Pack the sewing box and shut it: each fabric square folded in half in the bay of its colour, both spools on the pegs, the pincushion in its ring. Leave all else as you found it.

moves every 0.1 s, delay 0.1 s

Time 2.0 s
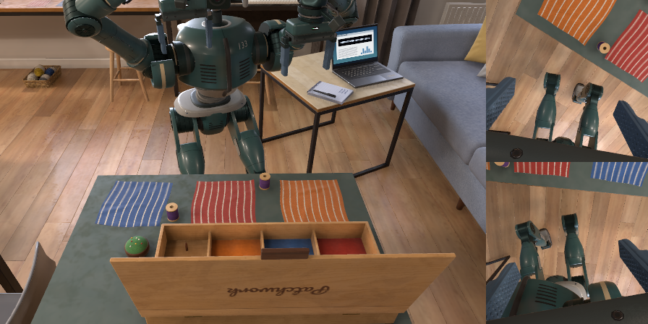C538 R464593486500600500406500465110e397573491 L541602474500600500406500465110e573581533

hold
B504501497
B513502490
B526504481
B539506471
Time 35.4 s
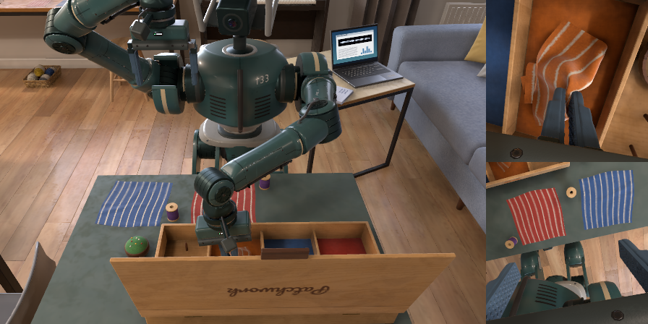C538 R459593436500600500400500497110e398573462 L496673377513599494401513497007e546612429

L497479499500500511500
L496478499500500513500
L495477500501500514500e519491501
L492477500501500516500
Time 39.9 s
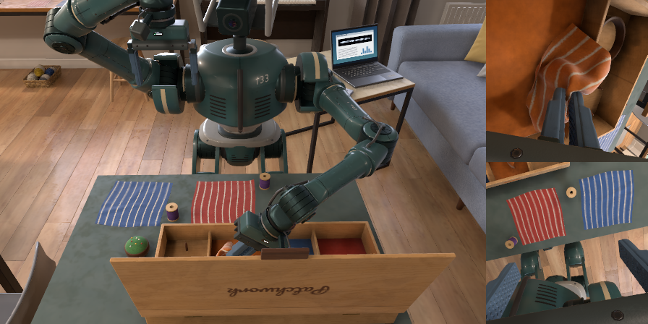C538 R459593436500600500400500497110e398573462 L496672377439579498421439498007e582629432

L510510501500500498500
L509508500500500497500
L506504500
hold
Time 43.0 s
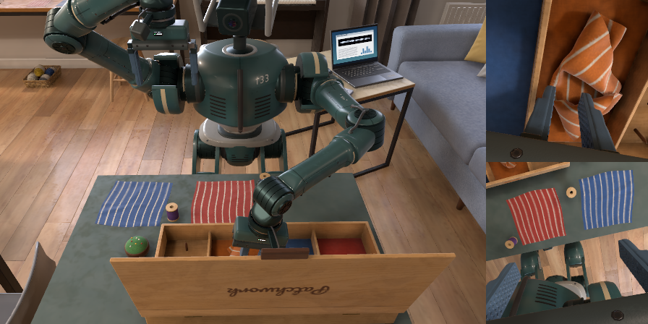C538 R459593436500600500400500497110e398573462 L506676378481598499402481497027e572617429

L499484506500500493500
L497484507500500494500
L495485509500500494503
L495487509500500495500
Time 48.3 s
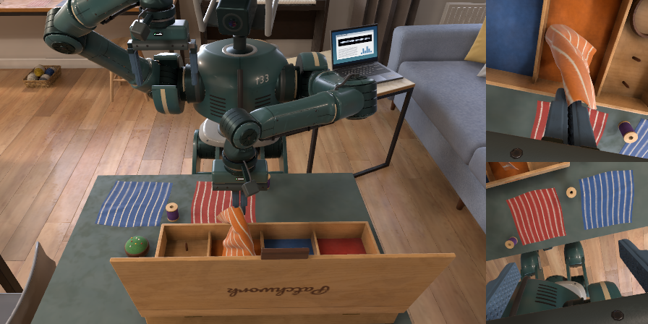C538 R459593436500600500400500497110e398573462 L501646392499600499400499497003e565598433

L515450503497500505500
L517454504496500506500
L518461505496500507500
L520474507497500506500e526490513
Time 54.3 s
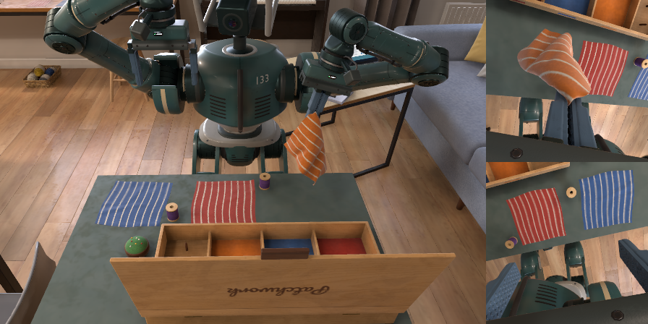C538 R459593436500600500400500497110e398573462 L541616436475596490403474497003e617596468

hold
hold
hold
hold
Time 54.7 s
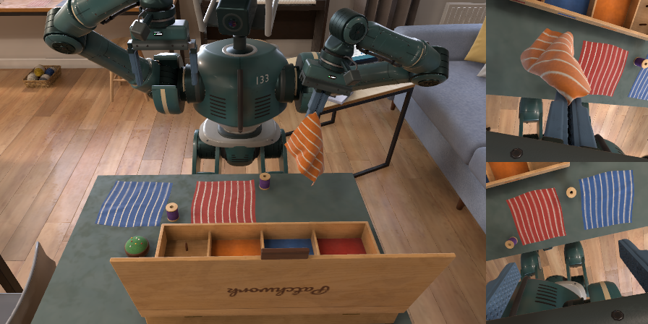C538 R459593436500600500400500497110e398573462 L541616436475596490403474497003e617596468

R501501500500500500495
R506504502497498500500
R511507503495495499496
R514509504493494499500
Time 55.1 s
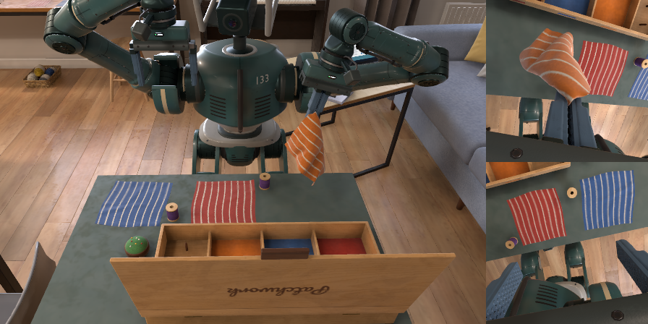C538 R460594436500600499400500496105e398573462 L541616436475596491403474497003e617596468

R514510504493494498494
R515510504493494498500
R516511504492493498494
R518512504491493498500
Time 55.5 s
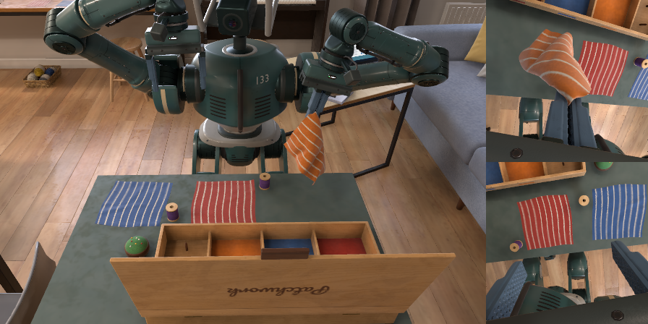C538 R466598438503599489401502487095e398574462 L541616436475596491403474497003e617596468

R519512505491492498493e501498502
R520513505491492497500e502497502
R521513504490491497493e502498500
R523514504490490496500e503499498
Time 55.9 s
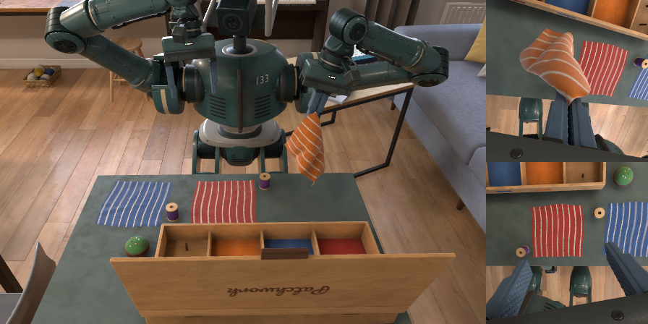C538 R474603440508597476403502475082e399573462 L541616436475596491403474497003e617596468

R525514503489490496493
R525514503488490496500
R526515502488489496494
R527515501488489495500
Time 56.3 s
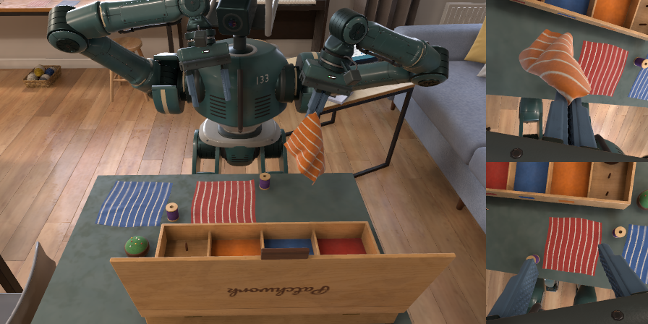C538 R485609441517591463408502461068e401572461 L541616436475596491403474497003e617596468

R527514501488489495494
R526514500488490495500e509497497
R525513499489490495494e509497497
R525513499490489494500e508499494 L500500500
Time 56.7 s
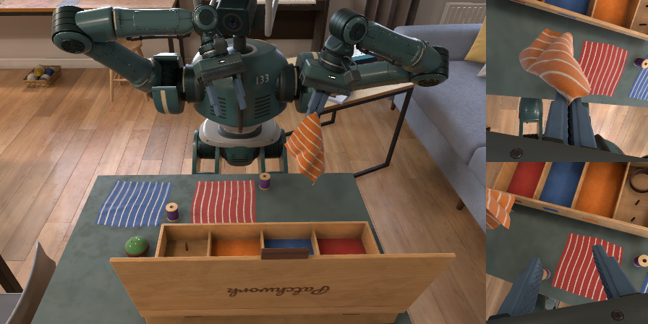C538 R496615442530582451415500447056e405571458 L541616436475596491403474497003e617596468

R524513499491489493496
R523512499492490493500
R522510499492490493496
R521510499493490493500
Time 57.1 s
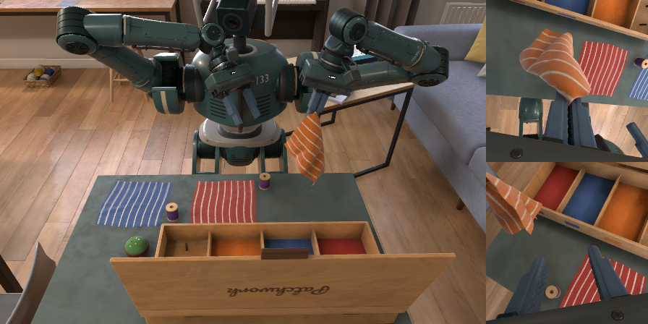C538 R506620441545571446424499435046e409571455 L541616436475596490403474497003e617596468

R519509499494491493500
R517508499495492493500
R516507499495492494495
R514506498495493494500
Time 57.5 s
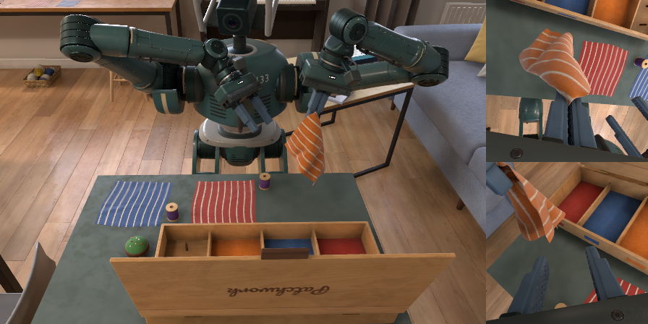C538 R515624441559561447433500426042e412574450 L541616436475596490403474497003e617596468

R513506498496493494500e504509491
R512506498496494495500
R512505499497494496500
R507503500498496497500
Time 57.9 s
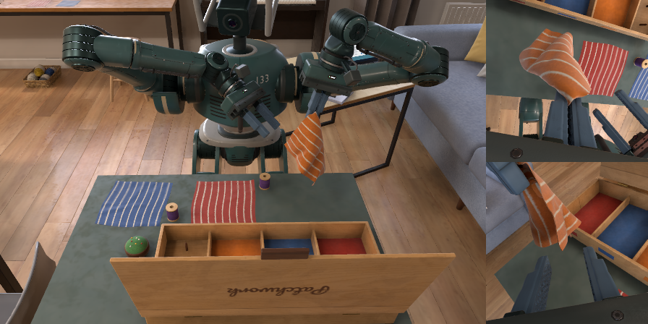C538 R520627440569553450441500419037e414578446 L541616436475596491403474497003e617596468

R502501500499499499503
R500500500500500500500
R501499500500500500495
hold
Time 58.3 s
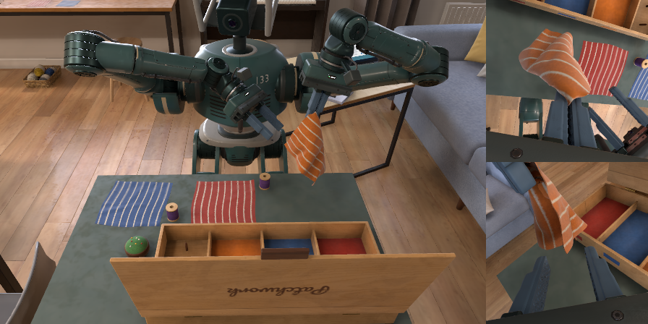C538 R522628440571550451444500417040e415580444 L541616436475596490403474497003e617596468

hold
hold
hold
R505504496
R511508492
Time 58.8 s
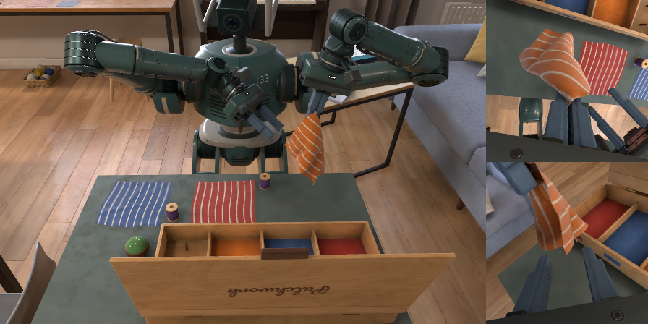C538 R522628440571550451444500417035e415580444 L541616436475596490403474497003e617596468

R517512488
R519514487
R518513488
R514510490
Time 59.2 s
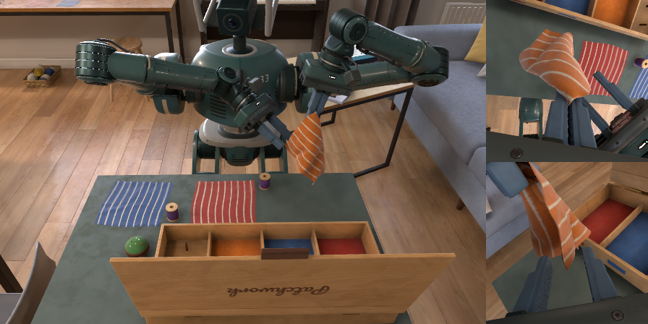C538 R530633435571550451444500417035e422583439 L541616436475596490403474497003e617596468

R508505494
hold
hold
hold
hold
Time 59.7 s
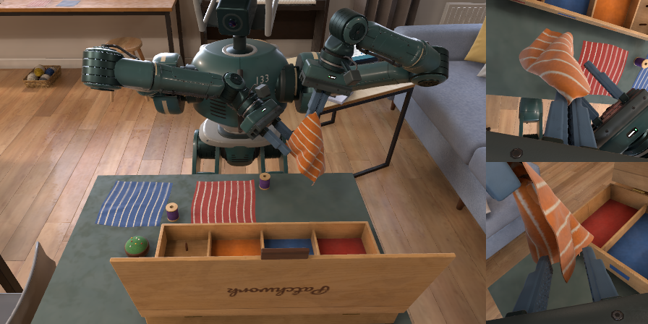C538 R533635433571550451444500417035e426585436 L541616436475596490403474497003e617596468

R500500500500500500465
hold
hold
hold
hold
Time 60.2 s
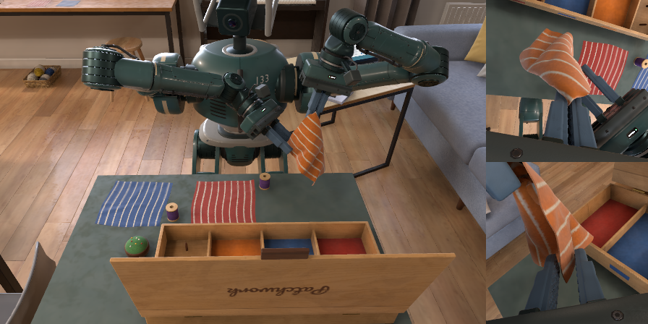C538 R533635433571550451444500417014e426585436 L541616436475596491403474497003e617596468

hold
hold
hold
hold
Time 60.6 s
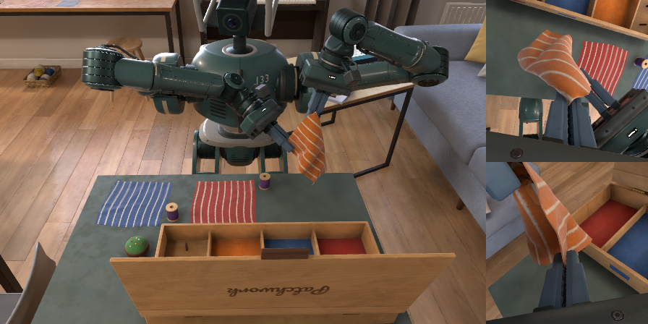C538 R533635433571550451444500417002e426585436 L541616436475596491403474497003e617596468

hold
R500501500501499501500 L501501500500501501500
R500501499501499502500 L503502499499502501500
R500502499501499503500 L504504499499503500500
R501502499502498504500 L505505498500504500500
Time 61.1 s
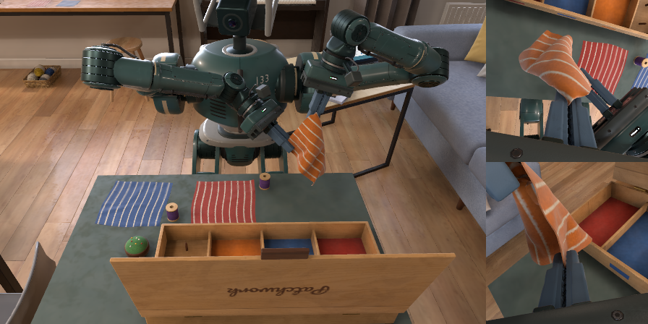C538 R533635433571552452444500417002e425585437 L542616436474596490404473499003e618597469

R501503498503498505500 L506506498500505500500
R501504497503498506500 L507506498499505501500
R501505498503497507500e503489506 L509508498498506501500
R501504497504496508500 L510510496498508501500
